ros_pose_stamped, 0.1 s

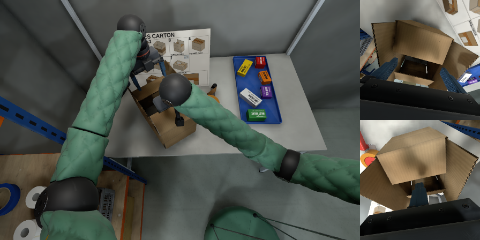R 758 41 269, 42 0 -91, -1 100 0, 0. L 884 43 284, -19 -1 -98, 7 -100 -1, 110. Base. Camera 414 157 845, 40 -19 -90, -52 -85 -6
right_pose: {position: {x: 0.7583, y: 0.0413, z: 0.2692}, orientation: {x: -0.003, y: 0.977, z: 0.001, w: 0.214}}
right_gripper: {position: 0.0000}
left_pose: {position: {x: 0.8841, y: 0.0433, z: 0.2838}, orientation: {x: 0.995, y: 0.033, z: -0.094, w: 0.000}}
left_gripper: {position: 0.1098}
base: {forward: 0.0000, left: 0.0000, turn_left: 0.000}

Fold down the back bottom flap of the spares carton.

right_pose: {position: {x: 0.7567, y: 0.0412, z: 0.2966}, orientation: {x: -0.003, y: 0.977, z: 0.001, w: 0.214}}
left_pose: {position: {x: 0.8812, y: 0.0478, z: 0.2931}, orientation: {x: 0.990, y: 0.107, z: -0.087, w: 0.002}}
base: {forward: -0.0001, left: 0.0000, turn_left: 0.000}
